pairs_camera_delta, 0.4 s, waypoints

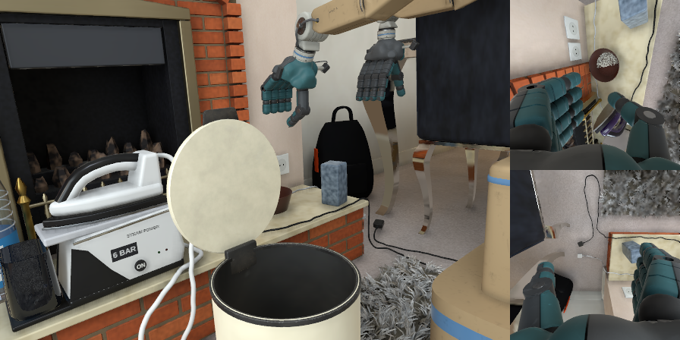R 467 -279 1299, 7 97 23, -80 19 -57, 156, tips 0 -96 181, 43 93 184, 14 93 184, -14 93 184, -43 93 184. L 93 -180 1130, -23 75 62, 52 63 -58, 49, tips 0 39 180, 43 -36 183, 14 -36 183, -14 -36 183, -43 -36 183. Camera 443, -7 -97 -23

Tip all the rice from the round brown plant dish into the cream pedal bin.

R: position x=+8 y=+94 z=+21 rotation rx=-0.2 ry=+0.0 rz=+0.0 | L: position x=+7 y=+95 z=+22 rotation rx=-0.1 ry=+0.0 rz=+0.0 grip=+1 thumb thumb_x=+0 thumb_y=+0 thumb_z=+1 index index_x=+0 index_y=-1 index_z=+0 middle middle_x=+0 middle_y=-1 middle_z=+0 ring ring_x=+0 ring_y=-1 ring_z=+0 little little_x=+0 little_y=-1 little_z=+0
